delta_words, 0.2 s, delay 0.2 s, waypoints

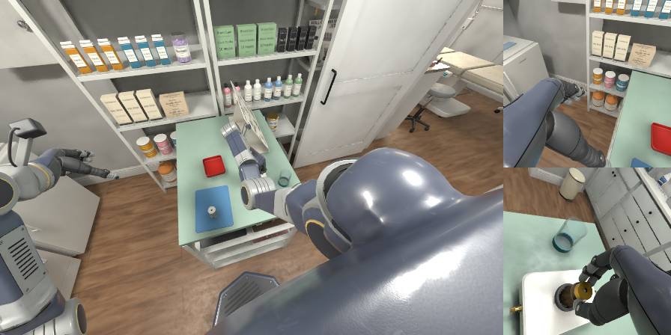R 26 652 501, 0 100 0, 89 -1 -45, 26, tips 15 25 124, 24 65 126, 6 66 125, -10 40 66, -21 39 60. L -402 349 280, 29 81 51, 84 4 -54, 96, tips 15 12 123, 21 -106 124, 4 -106 125, -13 -107 122, -28 -104 102. Base. Head -36 52. Camera 760, 0 79 62, 100 0 0

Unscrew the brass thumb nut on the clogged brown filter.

R right 0 ccw 3 close 18t500504500i500495500m500497500r500500500l500499499 L right 0 tipaway 0 B500500500 E500495
